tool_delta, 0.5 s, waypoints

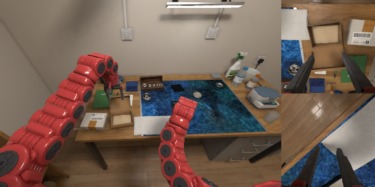R 247 703 419, 5 100 5, -70 0 72, 40. L -148 524 511, 1 99 10, -99 2 -14, 66. Camera 1498, 0 69 73, 100 0 0

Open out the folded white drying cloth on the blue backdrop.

R501500500500500499500 L521456542501498496474
